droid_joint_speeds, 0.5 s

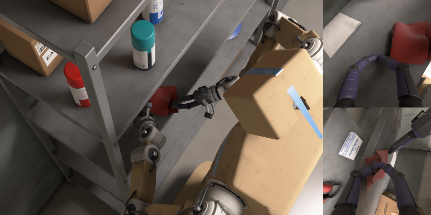R joints 43 41 -115 110 39 -31 47, 365 -98 976, 66 56 -50, 38 32 87, 0, tips 0 -3 147, 0 8 149. L joints 38 17 -72 88 -14 -44 131, 461 -5 974, 57 -46 -68, -75 -63 -21, 3, tips 0 10 146, 0 -9 147. Torso joints 689. Camera 8 523 2578, 23 -34 -91, -83 -56 0

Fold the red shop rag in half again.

[-0.02, -0.02, 0.00, -0.04, 0.01, 0.02, 0.00, 1.00, 0.000, 0.000, 0.000, 0.000, 0.000, 0.000, 0.00, -0.01, 0.00, -0.01, 0.00, 0.00, 0.00, 0.97, 0.000, 0.000, 0.000, 0.000, 0.000, 0.000, 0.000]
